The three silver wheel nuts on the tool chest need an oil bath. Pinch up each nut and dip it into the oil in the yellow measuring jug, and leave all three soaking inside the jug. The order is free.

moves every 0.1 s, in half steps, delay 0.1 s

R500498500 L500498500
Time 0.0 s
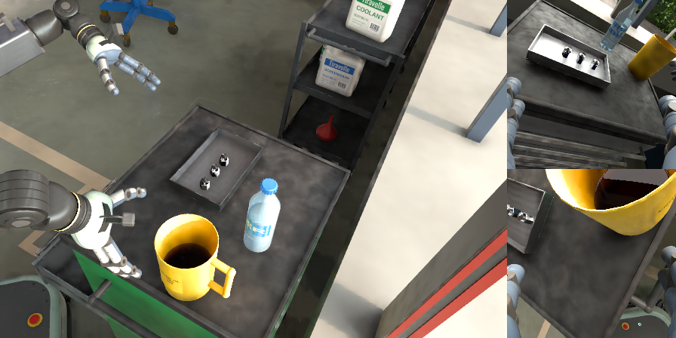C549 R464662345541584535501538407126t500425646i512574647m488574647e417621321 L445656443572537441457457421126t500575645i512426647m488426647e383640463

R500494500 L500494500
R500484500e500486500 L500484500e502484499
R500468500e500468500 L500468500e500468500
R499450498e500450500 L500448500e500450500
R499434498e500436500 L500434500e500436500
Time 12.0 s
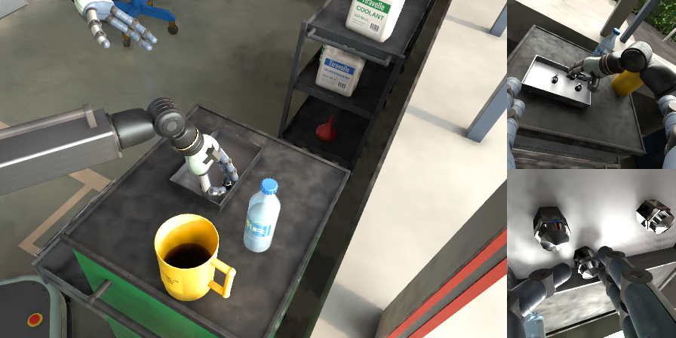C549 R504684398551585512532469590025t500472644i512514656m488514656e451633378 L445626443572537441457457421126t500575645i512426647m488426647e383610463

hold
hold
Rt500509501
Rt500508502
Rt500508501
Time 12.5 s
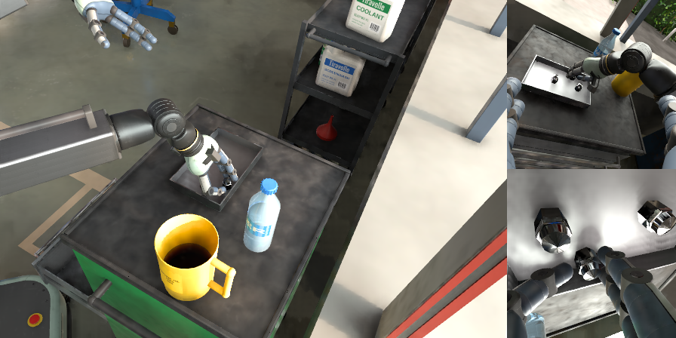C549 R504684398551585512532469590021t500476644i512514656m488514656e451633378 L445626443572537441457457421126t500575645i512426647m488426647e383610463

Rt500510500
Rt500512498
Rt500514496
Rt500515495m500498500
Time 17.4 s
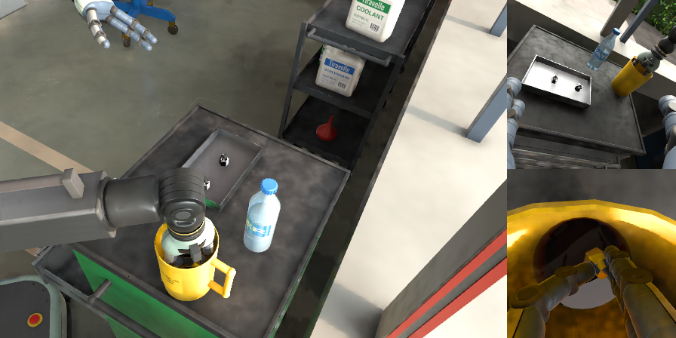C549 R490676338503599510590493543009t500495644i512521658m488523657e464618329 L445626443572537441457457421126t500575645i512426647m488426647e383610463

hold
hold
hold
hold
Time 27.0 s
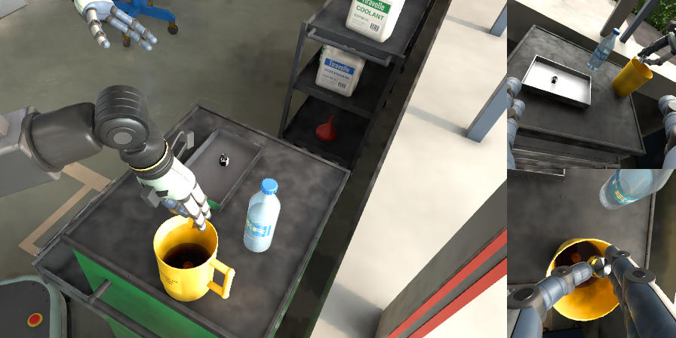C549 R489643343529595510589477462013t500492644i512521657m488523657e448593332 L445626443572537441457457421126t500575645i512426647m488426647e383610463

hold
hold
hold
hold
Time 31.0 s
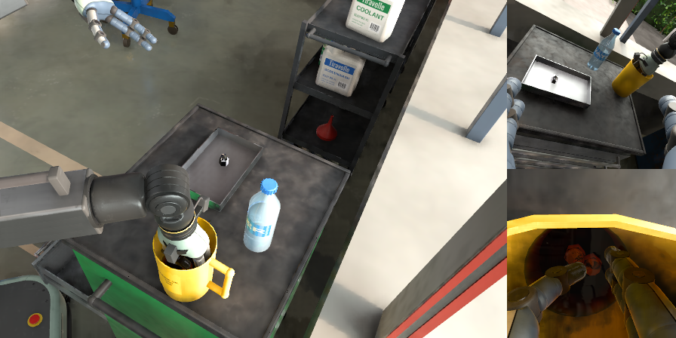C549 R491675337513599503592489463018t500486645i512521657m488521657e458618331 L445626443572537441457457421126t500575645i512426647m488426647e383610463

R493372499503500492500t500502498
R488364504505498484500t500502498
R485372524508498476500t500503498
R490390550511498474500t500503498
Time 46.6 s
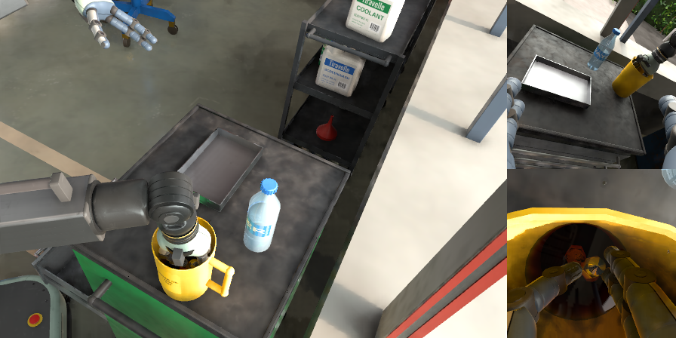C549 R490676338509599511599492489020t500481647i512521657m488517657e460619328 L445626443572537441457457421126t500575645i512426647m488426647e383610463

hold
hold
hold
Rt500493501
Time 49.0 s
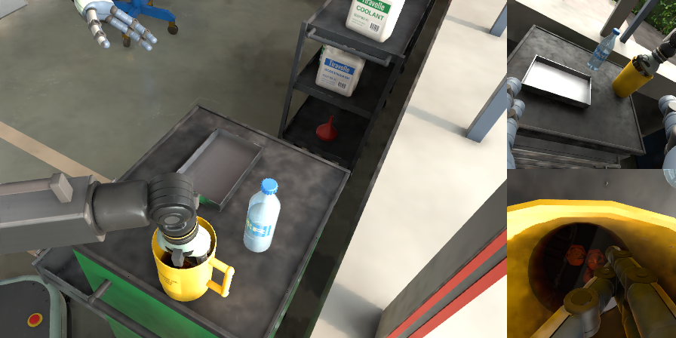C549 R490676338508599512599493489000t500521644i512522657m488519657e460619328 L445626443572537441457457421126t500575645i512426647m488426647e383610463

Rt500519487m500481496
Rt500518488m500490498
Rt500519487m500489498
Rt500516489m500487498
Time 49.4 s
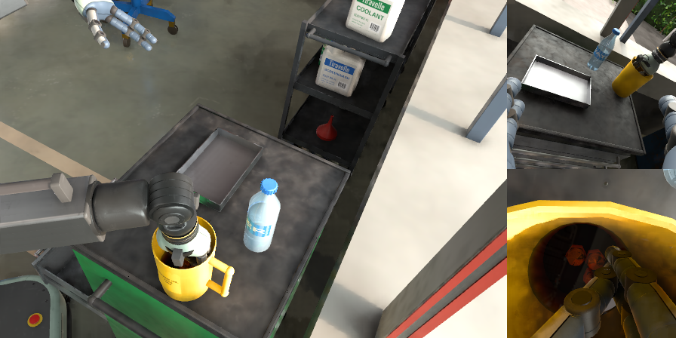C549 R490676338508599512599493489000t500521644i512522657m488519657e460619328 L445626443572537441457457421126t500575645i512426647m488426647e383610463

R500496500t500519487m500485497
R500476500t500516489m500485497
R497448499t500518487m500492499
R496418500t500517488m500488498
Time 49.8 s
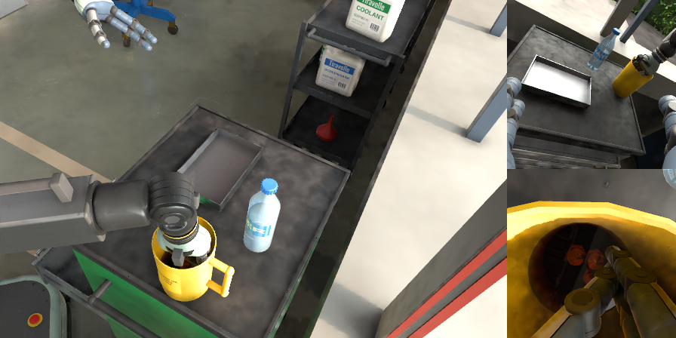C549 R490676338508599512599493489000t500521644i512522657m488519657e460619328 L445626443572537441457457421126t500575645i512426647m488426647e383610463

R493396499499500498500t500518487m500488498
R490378498502500490500t500517488m500491498
R483370498502500483500t500519487
R468368494504500473500t500517488m500489498
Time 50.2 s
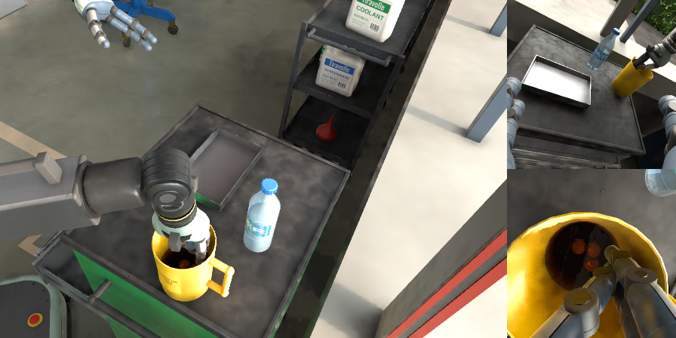C549 R489661338510599512599492489000t500521644i512522657m488520657e459607328 L445626443572537441457457421126t500575645i512426647m488426647e383610463

R452374491506500468500t500518487
R430390487506500461500t500516489
R411408486507500458500t500518487
R406428484508500460500t500516489
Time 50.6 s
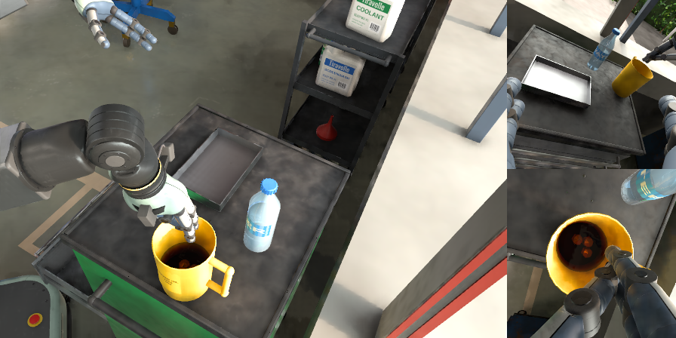C549 R483642337525596514596476488000t500521643i512522657m488520657e445592325 L445626443572537441457457421126t500575645i512426647m488426647e383610463

R411442486507500462500t500518487
R427454486507500469500t500516489
R443464489503500476500t500518487
R462476493t500516489
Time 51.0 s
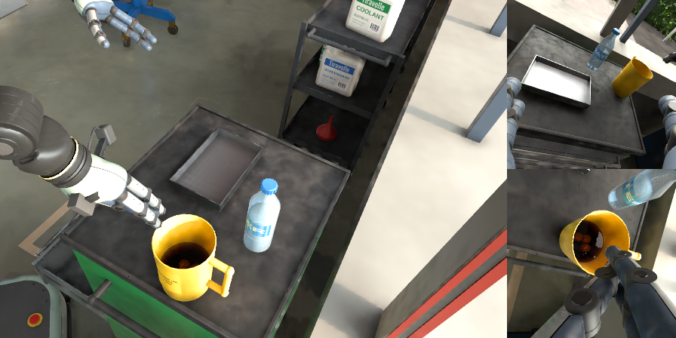C549 R470631335545588518589457487000t500521643i512522657m488520657e421589322 L445626443572537441457457421126t500575645i512426647m488426647e383610463

R480486497501500493500t500518487
Rt500516489
Rt500518487
Rt500516489
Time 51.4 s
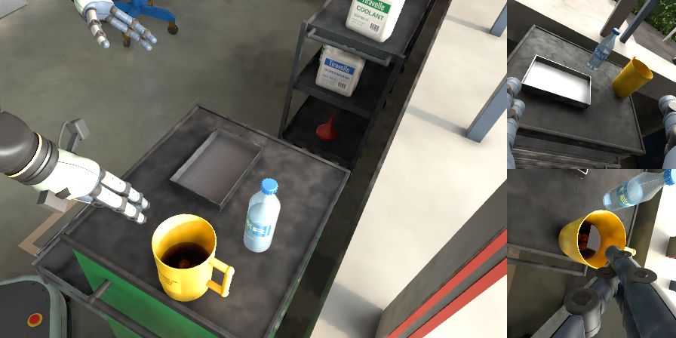C549 R465629334550585518587452487000t500521643i512522657m488520657e413589320 L445626443572537441457457421126t500575645i512426647m488426647e383610463

Rt500518487
Rt500516489
Rt500518487
Rt500513492i500491499m500493499
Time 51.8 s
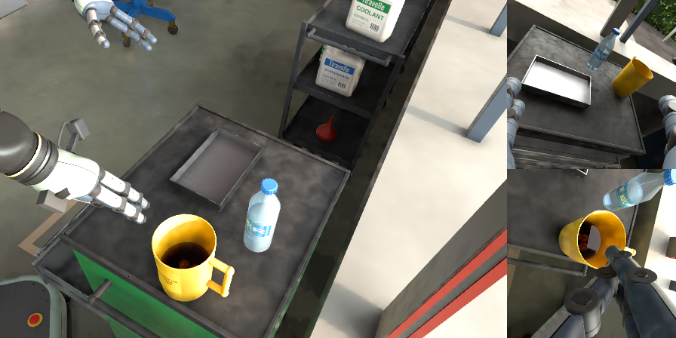C549 R465628334550585518587452487000t500521643i512522657m488520657e413589320 L445626443572537441457457421126t500575645i512426647m488426647e383610463

Rt500488506i500507500m500509500
Rt500454513i500530497m500532497
Rt500422508i500545492m500545493
Rt500420499i500545489m500545490
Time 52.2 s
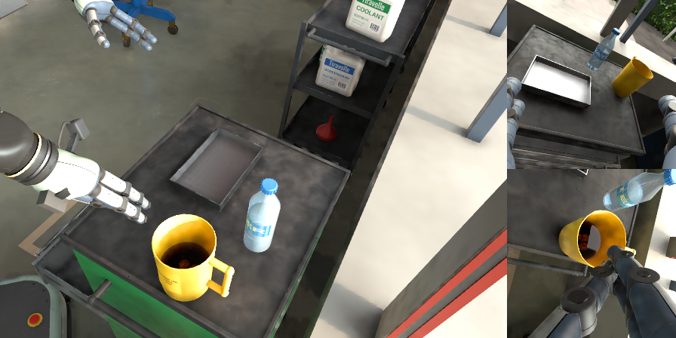C549 R465629334550585518587452487001t500510649i512529657m488527657e413589320 L445626443572537441457457421126t500575645i512426647m488426647e383610463

Rt500447492i500529491
Rm500516494
Rt500486494
hold
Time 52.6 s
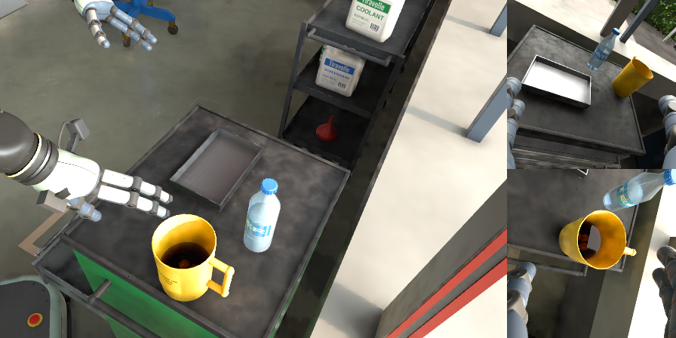C549 R465629334550585518587452487121t500433649i512572648m488571648e413589320 L445626443572537441457457421126t500575645i512426647m488426647e383610463

hold
Rt500498499
hold
hold
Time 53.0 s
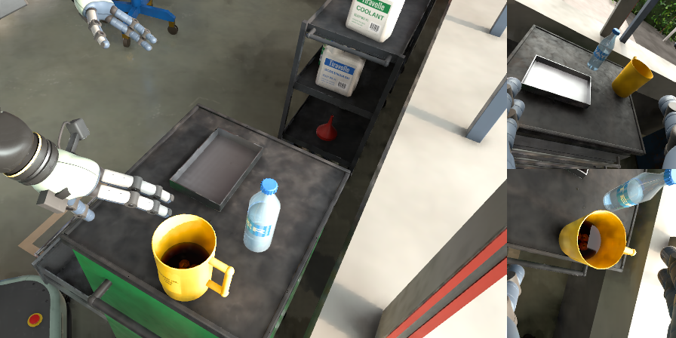C549 R465629334550585518587452487126t500425645i512573647m488574647e413589320 L445626443572537441457457421126t500575645i512426647m488426647e383610463

hold
hold
hold
hold
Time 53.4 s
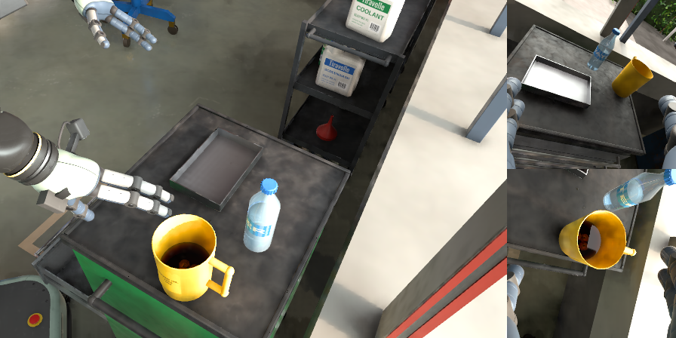C549 R465629334550585518587452487126t500425645i512573647m488574647e413589320 L445626443572537441457457421126t500575645i512426647m488426647e383610463

hold
hold
hold
hold
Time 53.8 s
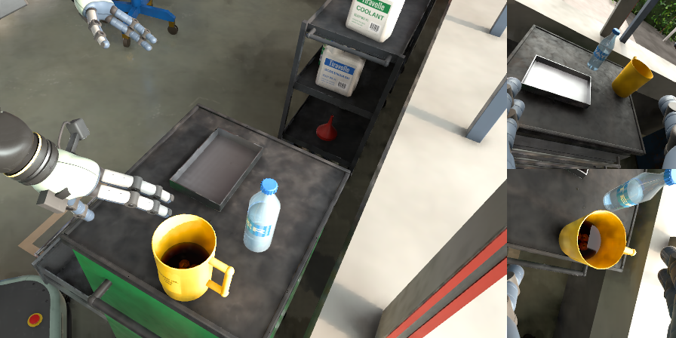C549 R465629334550585518587452487126t500425645i512573647m488574647e413589320 L445626443572537441457457421126t500575645i512426647m488426647e383610463

hold
hold
hold
hold
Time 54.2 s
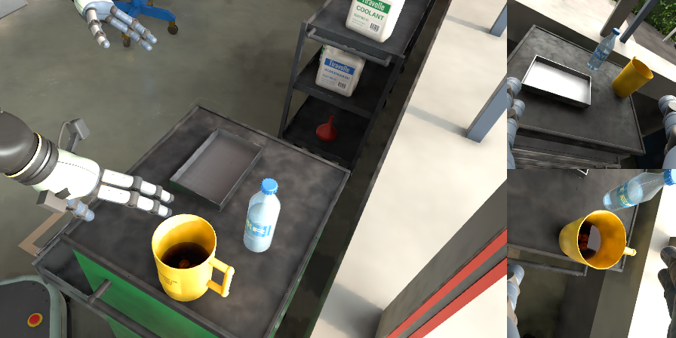C549 R465629334550585518587452487126t500425645i512573647m488574647e413589320 L445626443572537441457457421126t500575645i512426647m488426647e383610463

hold
hold
hold
hold
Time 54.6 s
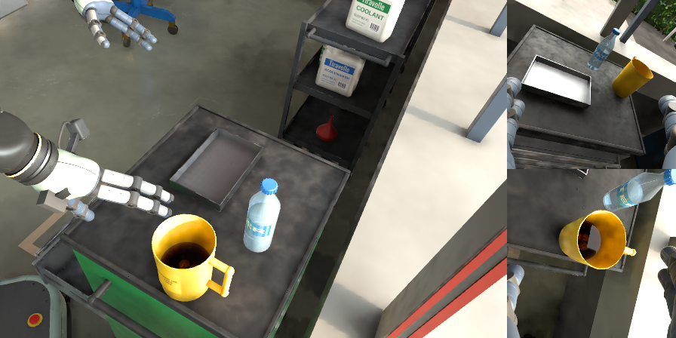C549 R465629334550585518587452487126t500425645i512573647m488574647e413589320 L445626443572537441457457421126t500575645i512426647m488426647e383610463

hold
hold
hold
hold
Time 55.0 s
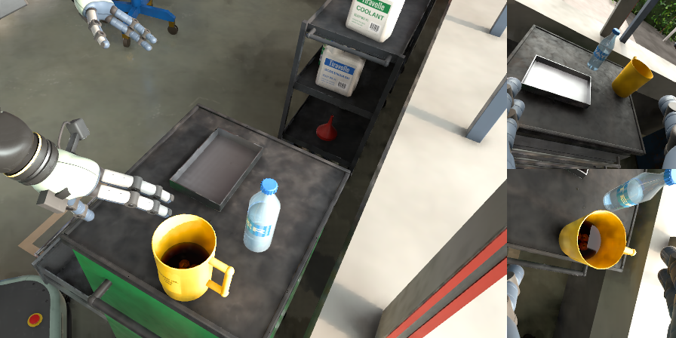C549 R465629334550585518587452487126t500425645i512573647m488574647e413589320 L445626443572537441457457421126t500575645i512426647m488426647e383610463

hold
hold
hold
hold
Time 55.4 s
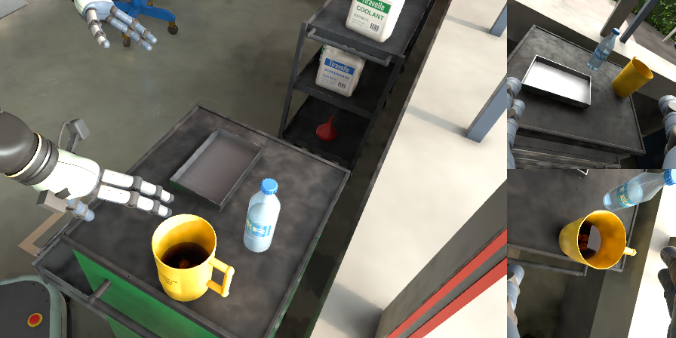C549 R465629334550585518587452487126t500425645i512573647m488574647e413589320 L445626443572537441457457421126t500575645i512426647m488426647e383610463

done
